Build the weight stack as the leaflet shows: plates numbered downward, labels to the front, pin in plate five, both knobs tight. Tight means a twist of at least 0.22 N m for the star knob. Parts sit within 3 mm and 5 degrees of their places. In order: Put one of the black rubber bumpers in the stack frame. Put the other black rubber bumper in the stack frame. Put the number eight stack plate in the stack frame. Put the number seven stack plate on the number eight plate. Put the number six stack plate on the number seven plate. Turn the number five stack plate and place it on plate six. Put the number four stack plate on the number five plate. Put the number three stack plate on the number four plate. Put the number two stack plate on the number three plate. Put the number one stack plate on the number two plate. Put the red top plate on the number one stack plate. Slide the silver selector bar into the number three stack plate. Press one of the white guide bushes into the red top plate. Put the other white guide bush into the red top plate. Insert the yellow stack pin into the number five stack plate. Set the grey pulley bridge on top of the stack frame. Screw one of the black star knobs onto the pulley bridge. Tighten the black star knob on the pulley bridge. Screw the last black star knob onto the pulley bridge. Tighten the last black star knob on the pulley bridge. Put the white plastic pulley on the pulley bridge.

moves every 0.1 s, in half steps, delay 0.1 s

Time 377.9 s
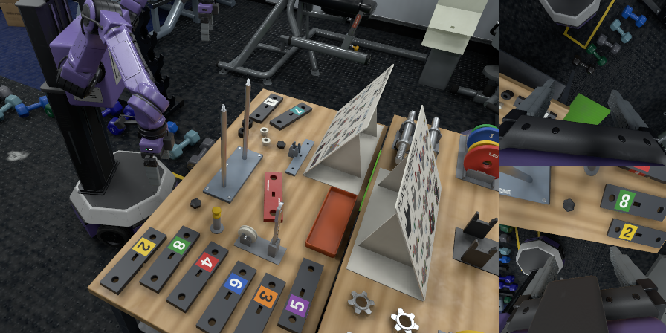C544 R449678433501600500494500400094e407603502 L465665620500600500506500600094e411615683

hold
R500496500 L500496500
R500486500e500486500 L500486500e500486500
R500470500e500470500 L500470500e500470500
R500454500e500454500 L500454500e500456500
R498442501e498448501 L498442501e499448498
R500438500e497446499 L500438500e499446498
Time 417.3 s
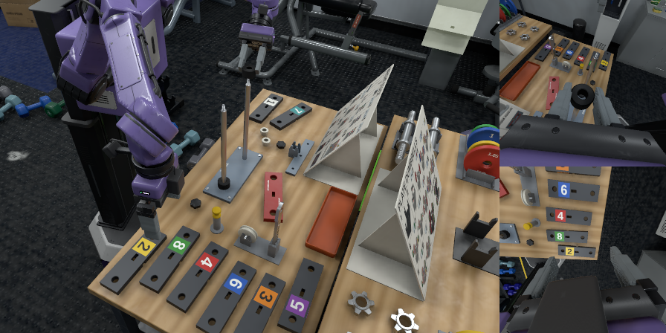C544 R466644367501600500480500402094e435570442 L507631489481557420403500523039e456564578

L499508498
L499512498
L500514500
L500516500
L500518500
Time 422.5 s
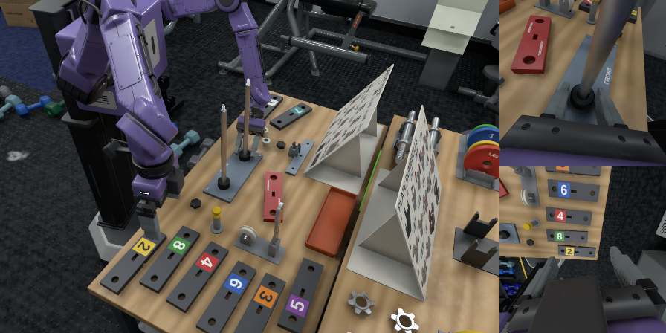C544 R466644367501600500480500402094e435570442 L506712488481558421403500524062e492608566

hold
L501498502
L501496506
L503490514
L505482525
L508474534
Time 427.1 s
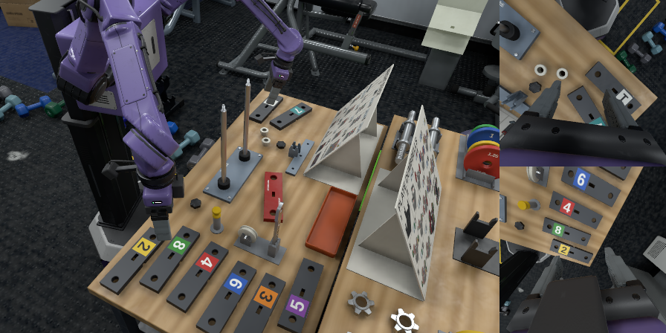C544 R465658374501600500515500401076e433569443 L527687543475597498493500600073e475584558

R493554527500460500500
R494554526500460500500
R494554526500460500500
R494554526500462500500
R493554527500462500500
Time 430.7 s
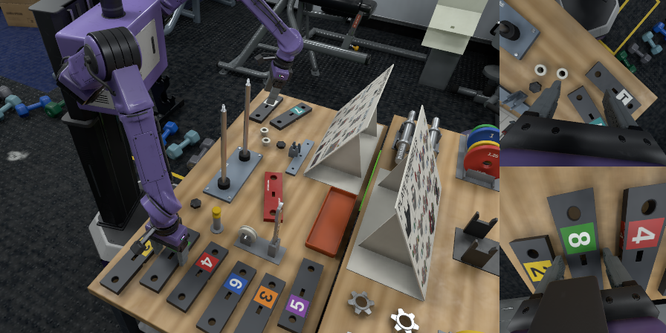C544 R459718390501600501591500458069e439588420 L527687543475597498493500600073e475584558

hold
hold
hold
R500500500500500500460
R500500500500500500460
R500500500500500500460
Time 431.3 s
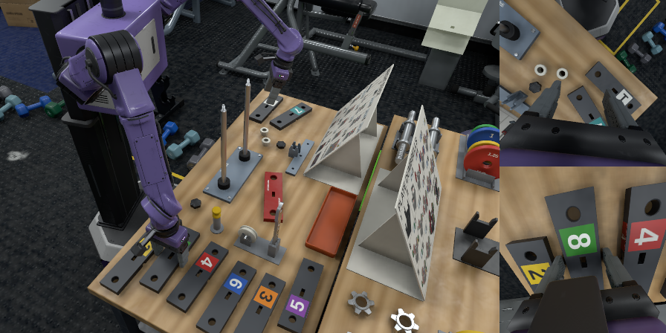C544 R459719390501600501591500458058e440588420 L527687543475597498493500600073e475584558

R498500501500500500490
R498500501500500500490
R498500501500500500490
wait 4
R500496500
R500488500
R500476500
R501460502500500500500
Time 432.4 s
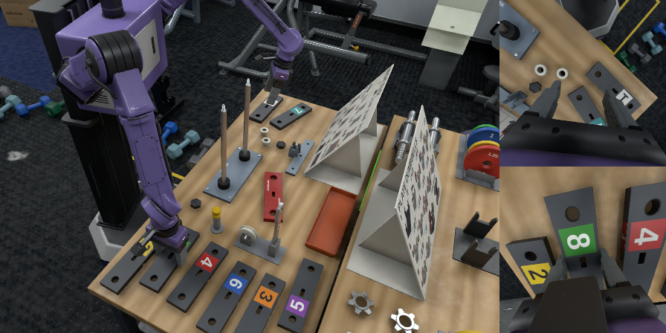C544 R459719390500600501591500458058e439587420 L527687542475597498493500600073e475584558

R506442506
R511424512
R525416520
R538412527e498454561
R548408535
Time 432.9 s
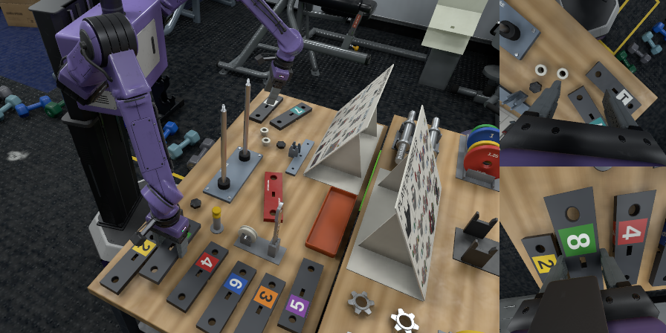C544 R462706392501600501590500457058e437578429 L527687542475597498493500600073e475584558

R555402540
R561398546
R562396548
R563396547e491472569
R565398546
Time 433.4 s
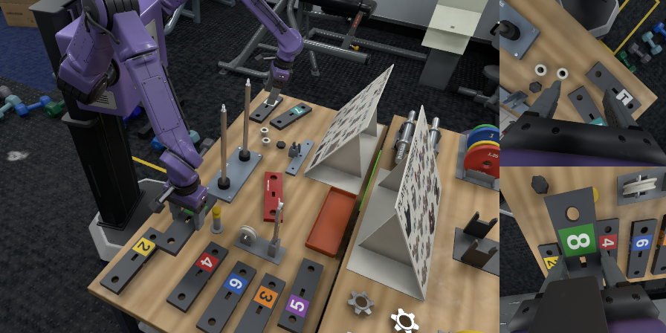C544 R474686401500600501590500457058e435569445 L527687542475597498493500600073e476584558

R567398545
R567398545
R565398546
R565398546e493494541
R565396546
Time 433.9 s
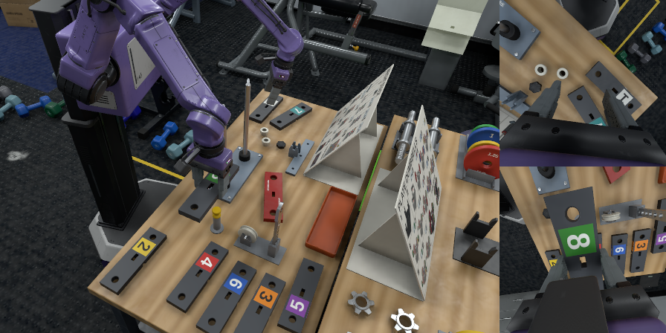C544 R487668410500600501590501457058e433566454 L527687542475597498493500600073e476584558

R565396546
R566398547
R564398548501498497500
R559406551e509502520
R551414556
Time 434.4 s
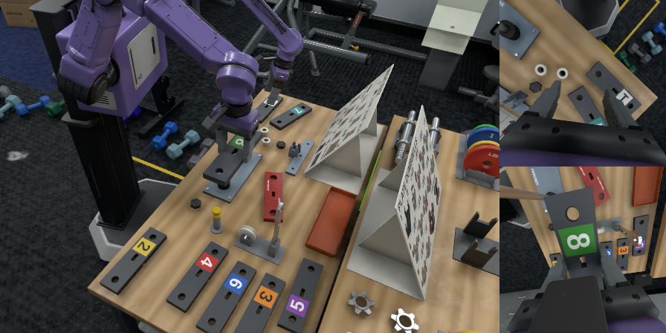C544 R502645421500600502591501457058e433566461 L527687542475597498493500600073e475584558

R537432569
R524446578
R509464589
R499474595
R492484599500500500500e475490537 L497498502
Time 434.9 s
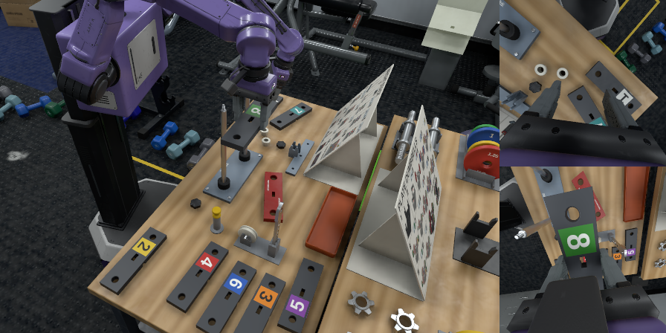C544 R509634437501600501591500458058e432565469 L527687542475597498493500600073e475584558

R489488598e470488520
R489490594e469486502
R487490590e469486490
R483490579e470486487
R480492569e472488488
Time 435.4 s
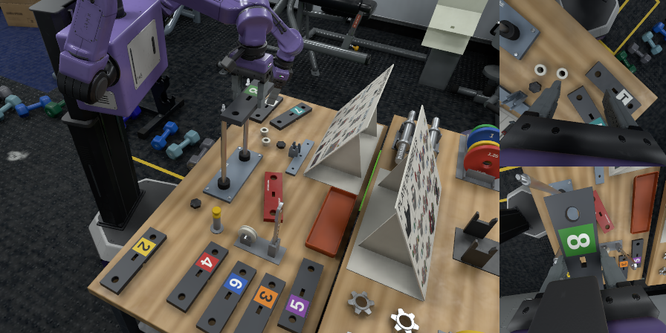C544 R507634456500600501590500457058e426563472 L527687543475597498493500600073e475584558

R474494559e472488484
R471494554e474488466
R470496545e476490449
R475494537e482492444
R481494527e489496456
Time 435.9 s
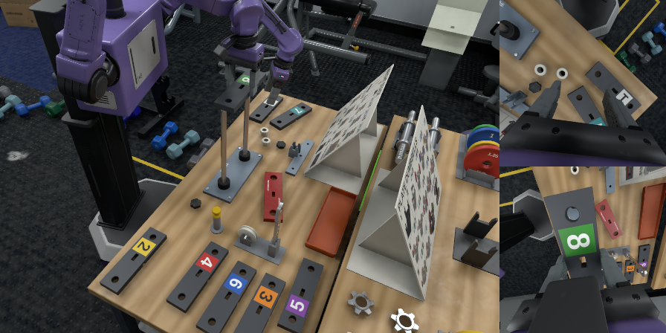C544 R501635470500600501591500457058e419560464 L527687543475597498493500600073e475584558

R488492519
R493492511
hold
hold
hold
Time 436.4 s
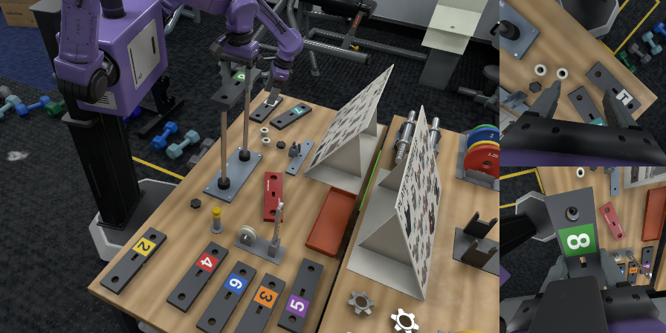C544 R499635473501600502591500458058e418560461 L527687543475597498493500600073e475584558

hold
hold
R497490502e500500491
R495490503
hold
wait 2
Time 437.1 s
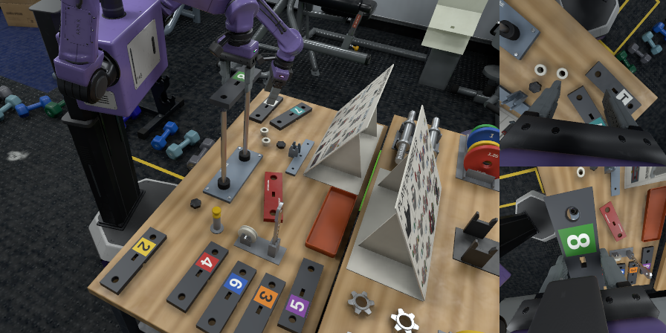C544 R499635473501600501591500458058e418559460 L527687543475597498493500600073e475584558

R498492504
R498494504
R498496504
R498500504
R498502504
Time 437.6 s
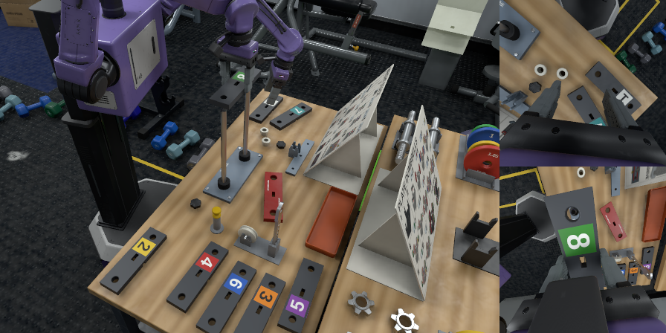C544 R499635473501600502591500458058e418559460 L527687543475597498493500600073e475584558

R498506504
R498506504
R498508504
R497508502
R497508502
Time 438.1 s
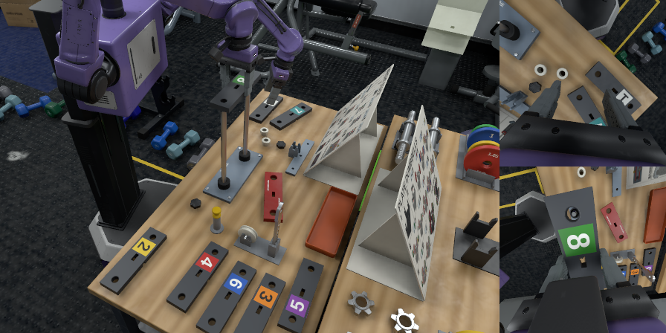C544 R499639474501600502591500458058e419560461 L527687543475597498493500600073e475584558

R497508499
R497508499
R497508499
R498508501
R498506501
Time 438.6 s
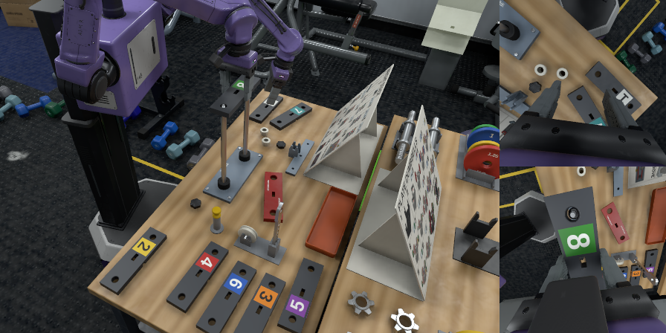C544 R499643474501600502591500458058e420560461 L527687543475597498493500600073e475584558

R497504502
R497502502
hold
R498494501
hold
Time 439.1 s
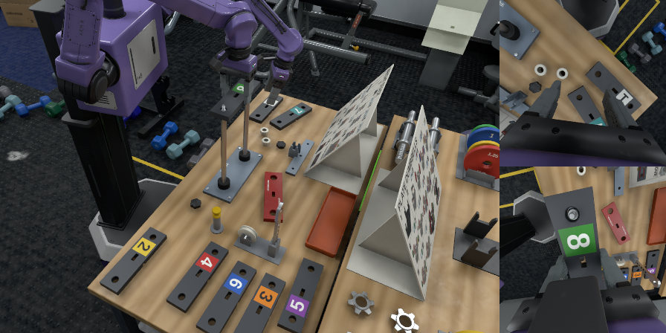C544 R499645474501600502591500458058e421560461 L527687543475597498493500600073e475584558

hold
R498494501
R498498501499500498500
R497504502496500498500
R496508500
R496514500497500495500
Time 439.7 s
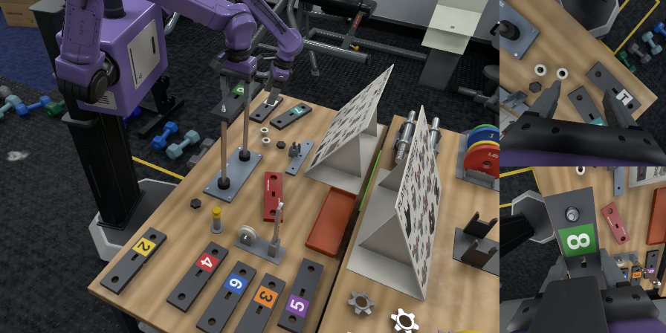C544 R499647474502600500591499458058e421560462 L527687543475597498493500600073e475584558

R497518499497500495500
R498522501497500495500
R497522502497502495500
R497522502
R497520502498500497500
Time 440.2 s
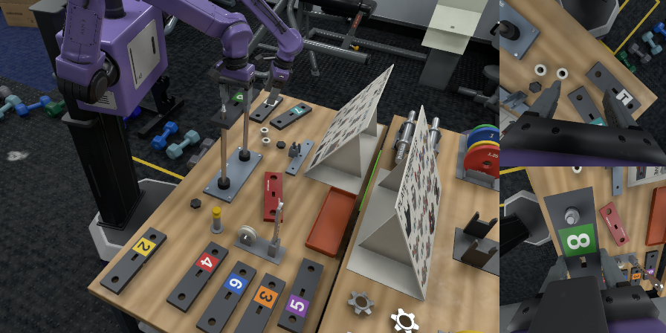C544 R499653474505600499590495457058e422561463 L527687543475597498493500600073e475584558

R496520500498500497500
R496522500498500497500
R496522500
R497520502499500498500
R497520502499500498500
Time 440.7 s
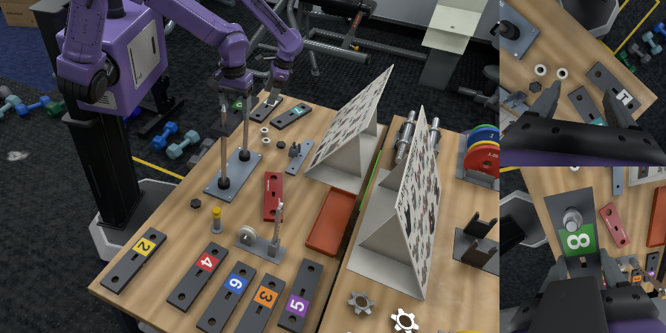C544 R499660473508600497590492457058e424561464 L527687543475597498493500600073e475584558

R497518502
R497518502
R496516500
R496518500
R496516500
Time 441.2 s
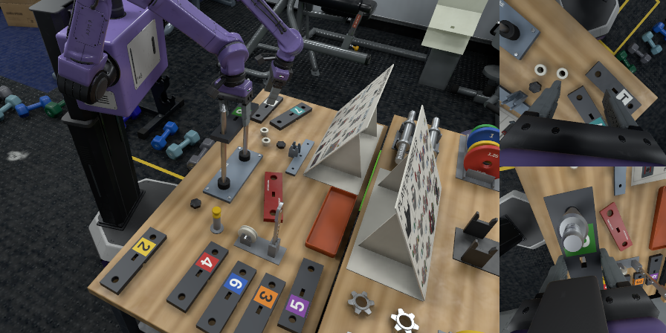C544 R499666473508600497590491457058e427562465 L527687543475597498493500600073e475584558

R497514502
R497510502
R497506502
R497502502
hold
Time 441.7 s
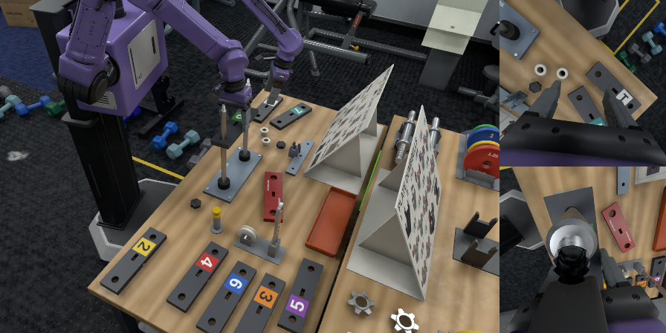C544 R499670473508600497590491457058e429563465 L527687543475597498493500600073e475584558

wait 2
R496492500
R496496500
R496500500
R497504502
R497508502
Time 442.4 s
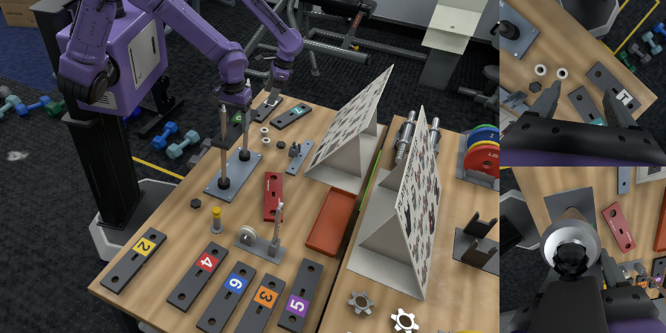C544 R499671473508600497590491457058e430564465 L527687543475597498493500600073e475584558

R497510502
R497510502
R495508503
R495504503
hold
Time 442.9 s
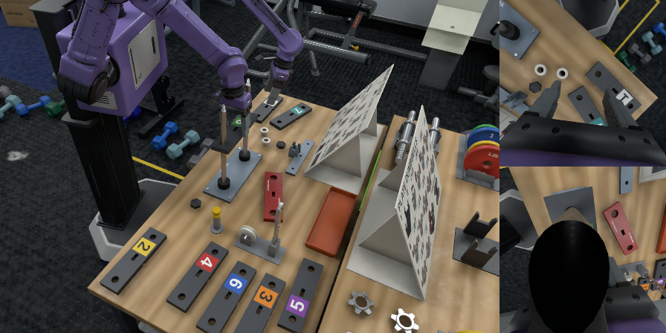C544 R499675473509600497590491457058e432565466 L527687543475597498493500600073e475584558

R495496503
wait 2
R495494503
R495498503
R495504503
R495510503
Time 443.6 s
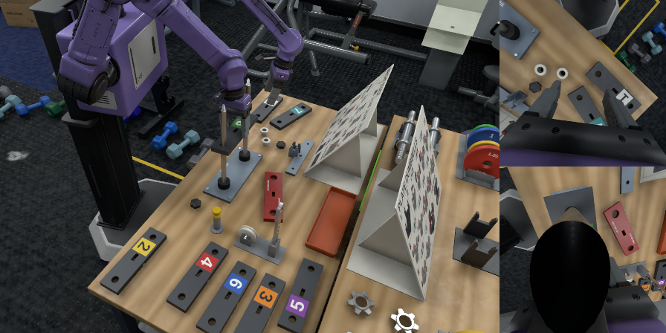C544 R499677473509600497590491457058e433565466 L527687543475597498493500600073e475584558

R495514503
R495518503
R495520503
R495522503
R495522503
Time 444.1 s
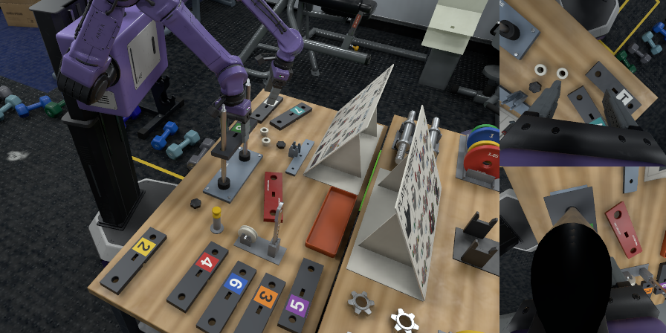C544 R499682473509600497590491457058e437567467 L527687543475597498493500600073e475584558

R495520503
R494520501498498501500
R494520501
R494518501
R495514503
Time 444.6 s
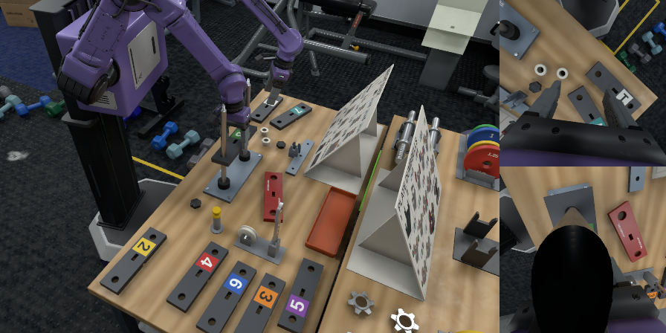C544 R499688473509600497590491457058e441570468 L527687543475597498493500600073e475584558

R495508503
R495504503
hold
hold
hold
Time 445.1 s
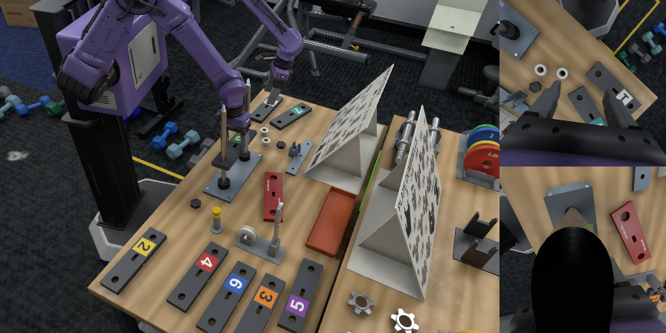C544 R499691474508600497590491457058e442571468 L527687543475597498493500600073e475584558

R495496503
R494500501
R494510501
R494518501
R495526503
R495530503
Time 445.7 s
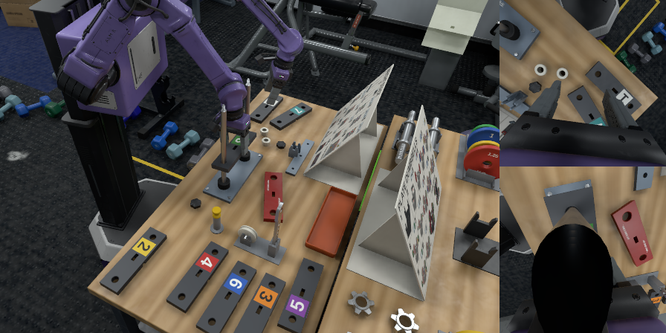C544 R499695473508600496590491457058e445573469 L527687543475597498493500600073e475584558

R495534503
R495534503
R495532503501498502500
R495528503
R494524501
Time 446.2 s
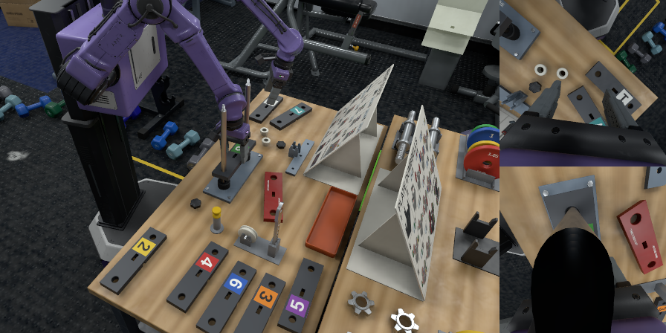C544 R499704474508600497590491457058e450579470 L527687543475597498493500600073e475584558

R494520501500498500500
R494514501
R494508501
R494504501
hold
